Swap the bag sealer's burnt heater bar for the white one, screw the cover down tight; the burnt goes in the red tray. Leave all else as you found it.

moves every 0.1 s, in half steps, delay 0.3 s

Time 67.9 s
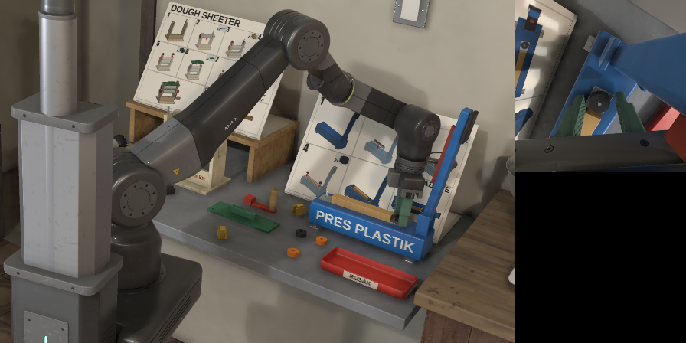C526 R604713639501600500503500400039e529606612

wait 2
R498498501500544500500
R498498501500586500500
R498498499500600500500
R498498499500600500500
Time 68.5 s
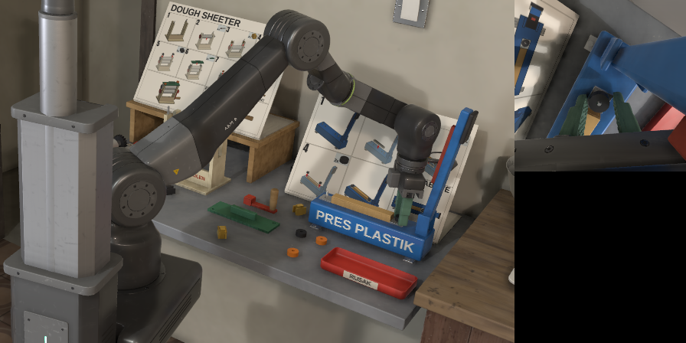C526 R604713639501600500500500400032e529606613

R498498499500602500500
R498498499500596500481
R498498499500562500500
R498498499500524500500
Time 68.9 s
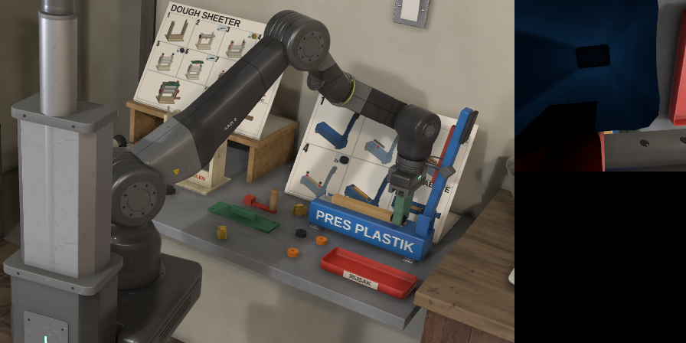C526 R604713639500600500439500421032e529606613

R498498499500506500500
R496498499500494500500
R496498499500456500500
R496498499500418500500
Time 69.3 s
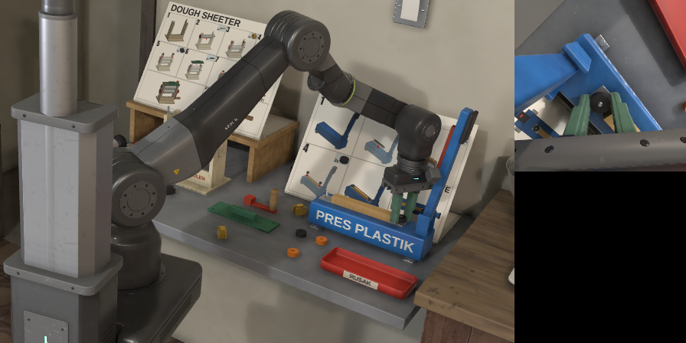C526 R604713639500600500409500459025e529606613

R496498499500400500500
R496498499502398499500
R496498499502398499500
R496498499502402499514
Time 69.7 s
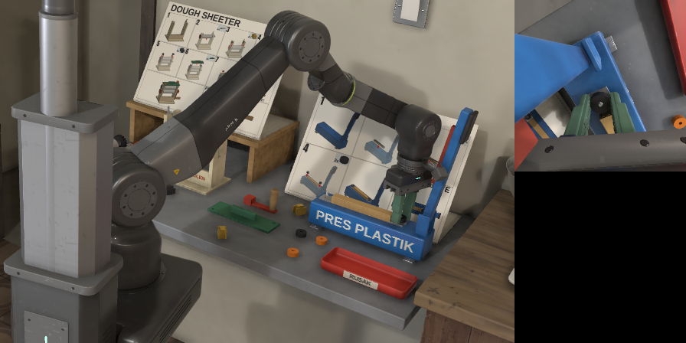C526 R604713639500600499426500433025e529606613

R496498499500436500508
R496498499500472500500
hold
R498496501502504499500
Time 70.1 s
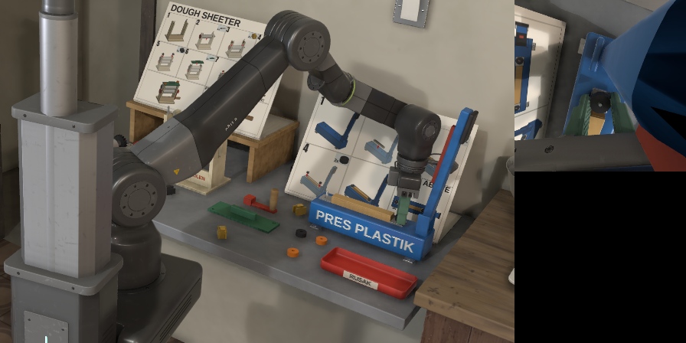C526 R604713639500600500492500400025e529606613

R498498501502542499500
R498498499500582500500
R498498499500598500500
R498498501500600500500
